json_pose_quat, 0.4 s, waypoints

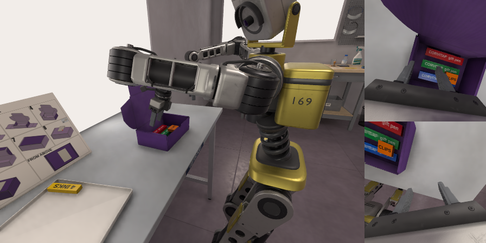R 407 -262 162, 0 0 -100, 59 -81 0, 64. L 461 28 118, 34 3 -94, 10 -100 0, 54. Base. Camera 10 643 438, 42 -82 -40, -90 -44 -3
{"right": {"position": [0.407, -0.262, 0.162], "rotation": [0.001, -0.951, -0.308, -0.001], "gripper": 0.064}, "left": {"position": [0.461, 0.028, 0.118], "rotation": [0.007, -0.984, -0.047, -0.173], "gripper": 0.054}, "base": [0.000, 0.000, 0.000]}

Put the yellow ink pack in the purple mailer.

{"right": {"position": [0.406, -0.262, 0.162], "rotation": [0.000, -0.952, -0.308, 0.000]}, "left": {"position": [0.493, 0.181, 0.122], "rotation": [0.016, -0.985, -0.092, -0.145]}}
